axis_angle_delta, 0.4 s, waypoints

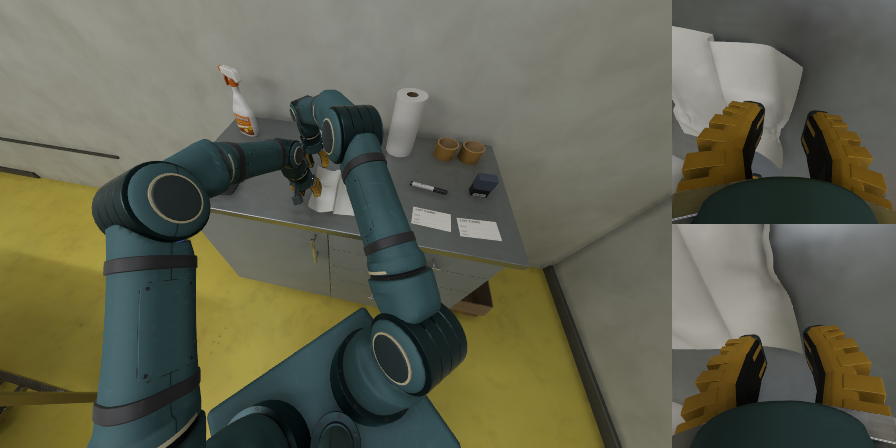R 682 -348 70, -7 -13 -99, 66 73 -14, 33. L 572 -252 69, 13 -30 -94, 67 73 -14, 33. Camera 72 -39 606, 50 -32 -80, -54 -84 0

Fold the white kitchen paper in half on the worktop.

right position: 1.0 0.3 -3.4; rotation: -0.85 0.52 0.10 17.4; gripper: 3.1
left position: 0.0 0.4 -3.1; rotation: -0.71 0.70 0.04 17.5; gripper: 3.0
